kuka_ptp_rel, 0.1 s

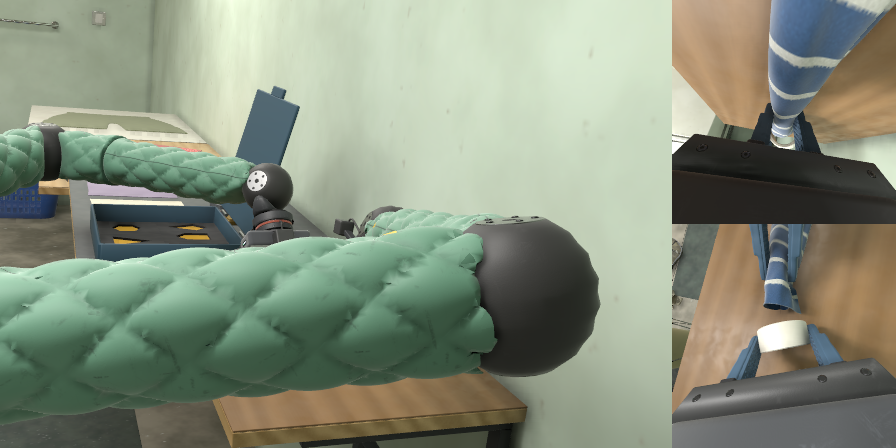R joints 103 27 -104 104 -56 51 135, 693 146 41, -18 54 -82, 95 33 0, 63. L joints 92 66 -90 118 116 -62 -44, 673 241 40, 0 -62 -78, 100 0 0, 27. Torso joints 487. Camera 215 -846 476, 43 87 -24, 90 -41 11

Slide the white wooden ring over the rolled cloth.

R: PTP_REL {A1 -0.21, A2 -0.31, A3 0.26, A4 -0.58, A5 0.41, A6 0.75, A7 -0.77}
R: GRIP(58.1)
L: GRIP(25.4)
